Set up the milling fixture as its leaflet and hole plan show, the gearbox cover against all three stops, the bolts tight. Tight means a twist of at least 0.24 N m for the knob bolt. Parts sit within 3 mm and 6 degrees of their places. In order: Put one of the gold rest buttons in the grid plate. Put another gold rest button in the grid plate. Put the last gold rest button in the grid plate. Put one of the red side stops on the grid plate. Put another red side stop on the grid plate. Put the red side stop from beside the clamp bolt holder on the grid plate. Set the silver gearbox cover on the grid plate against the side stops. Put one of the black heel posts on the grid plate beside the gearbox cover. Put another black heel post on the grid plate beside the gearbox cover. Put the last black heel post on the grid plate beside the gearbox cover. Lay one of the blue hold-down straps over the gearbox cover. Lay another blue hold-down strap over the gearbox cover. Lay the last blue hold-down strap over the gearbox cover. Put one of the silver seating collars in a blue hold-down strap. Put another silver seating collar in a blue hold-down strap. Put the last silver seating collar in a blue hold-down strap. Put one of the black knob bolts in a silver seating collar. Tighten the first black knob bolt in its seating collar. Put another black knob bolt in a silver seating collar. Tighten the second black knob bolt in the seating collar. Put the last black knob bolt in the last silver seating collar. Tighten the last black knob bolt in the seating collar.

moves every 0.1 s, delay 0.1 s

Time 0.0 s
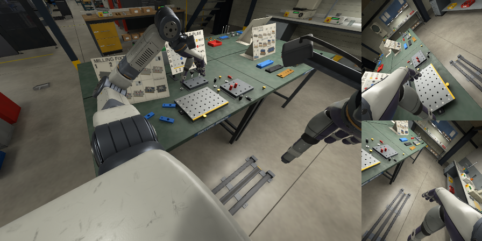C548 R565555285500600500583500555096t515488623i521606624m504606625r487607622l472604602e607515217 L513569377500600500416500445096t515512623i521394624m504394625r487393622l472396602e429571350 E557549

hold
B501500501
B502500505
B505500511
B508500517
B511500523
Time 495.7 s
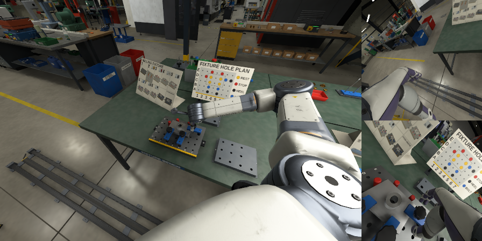C546 R518631368500600500521500598062t515508624i524584626m507585625r490540566l479539559e593558334 L356568254500600500548500412096t515512623i521394624m504394625r487393622l472396602e377571169 E472547

R530457487
R538455483
R539455481
R537457482
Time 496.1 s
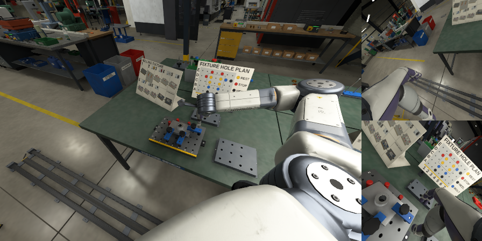C546 R527617364500600500521500598060t515509625i523584626m507585625r490540566l479539559e603554327 L356568254500600500548500412096t515512623i521394624m504394625r487393622l472396602e376571169 E472547

R533462485500500500500
R526470489
R518480492
R509490496
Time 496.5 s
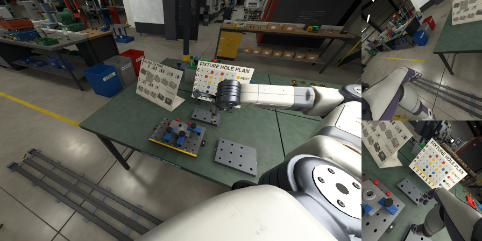C546 R540602359500600500521500598060t515509625i523584626m507585625r490540566l479539559e616552313 L356568254500600500548500412096t515512623i521394624m504394625r487393622l472396602e376571169 E472547

hold
hold
R499500500
hold
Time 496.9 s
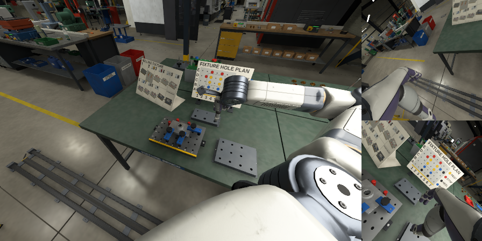C546 R543599357500600500521500598060t515509625i523584626m507585625r490540566l479539559e618552310 L356568254500600500548500412096t515512623i521394624m504394625r487393622l472396602e377571169 E472547

hold
hold
hold
hold
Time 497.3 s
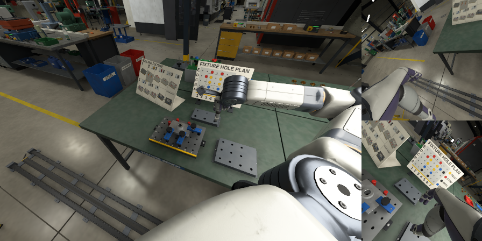C546 R542599357500600500521500598060t515509625i523584626m507585625r490540566l479539559e618552311 L356568254500600500548500412096t515512623i521394624m504394625r487393622l472396602e376571169 E472547

hold
hold
hold
hold
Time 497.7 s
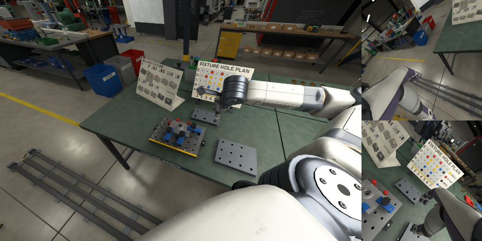C546 R542599357500600500521500598060t515509625i523584626m507585625r490540566l479539559e618552311 L356568254500600500548500412096t515512623i521394624m504394625r487393622l472396602e376571169 E472547

done
